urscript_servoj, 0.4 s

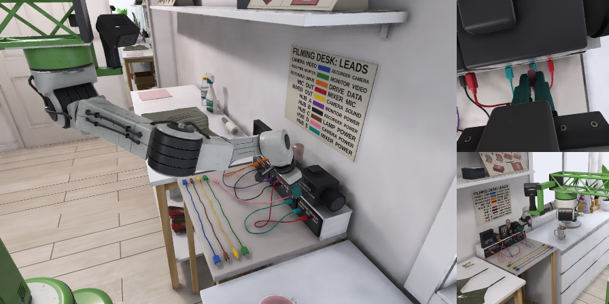R joints 61 88 -111 98 64 -51 49, 940 -184 929, 42 0 -91, 0 -100 0, 11. Torso joints 459. Base. Camera 473 -799 1492, 30 82 -48, 94 -35 -1
servoj([1.0634, 1.5275, -1.9388, 1.7188, 1.1245, -0.8974, 0.8518])
rq_move(226)
set_torso([0.459])
set_base([0.000, 0.000, 0.0000])

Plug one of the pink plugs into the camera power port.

servoj([1.0514, 1.5250, -1.9347, 1.6984, 1.1341, -0.8971, 0.8408])
rq_move(255)
set_base([0.000, 0.000, -0.0001])
